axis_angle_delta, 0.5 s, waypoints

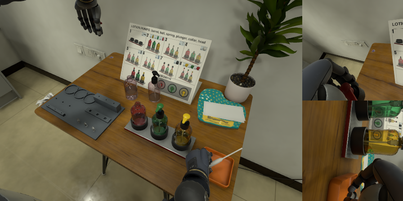R 417 -280 37, 42 -58 -70, 80 60 -2, 1, tips 15 36 125, 16 60 125, 6 44 68, -10 41 60, -21 40 55. L 652 234 331, 0 0 -100, -71 -70 0, 21, tips 15 -27 124, 21 -65 126, 4 -62 125, -13 -57 121, -28 -60 109. Base. Camera 136 -197 604, 64 27 -72, 37 -93 -1

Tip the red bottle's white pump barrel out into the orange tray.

right position: -0.1 0.0 -0.4; rotation: -0.78 -0.63 0.02 11.6; gripper: 0.0; thumb: 0.1 0.6 -0.2; index: 0.1 -0.5 -0.2; middle: 0.0 0.0 0.0; ring: 0.0 0.0 0.0; little: 0.0 0.0 0.0
left position: 0.0 0.0 0.0; gripper: 0.6; thumb: 0.2 -2.1 -0.6; index: 0.0 1.6 -0.6; middle: 0.0 0.5 -0.2; ring: 0.0 -0.1 0.0; little: 0.0 0.0 0.0
base: 0.0 0.0 0.0
